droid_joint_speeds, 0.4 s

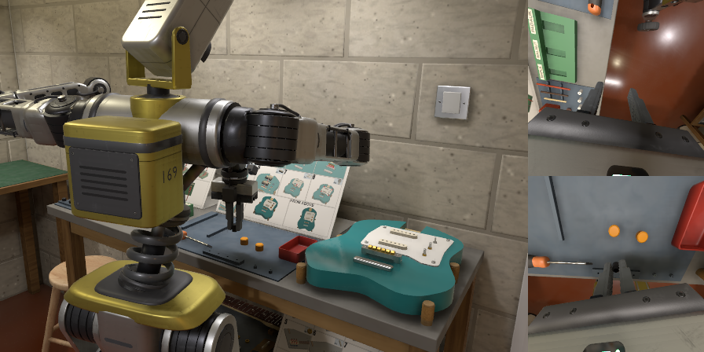R joints 78 22 -95 116 -104 86 92, 324 -25 73, 1 0 -100, 5 -100 0, 13. L joints 112 92 -101 126 -84 99 110, 306 373 202, 0 0 -100, -97 26 0, 44. Torso joints 464. Base. Camera -687 -487 503, 90 34 -26, 36 -93 1

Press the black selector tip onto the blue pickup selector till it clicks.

[0.17, 0.61, 0.09, 0.26, 0.20, 0.03, -0.38, 1.00, 0.00, 0.00, 0.00, 0.00, 0.00, 0.00, 0.00, 0.60, 0.001, 0.000, 0.000, 0.000]
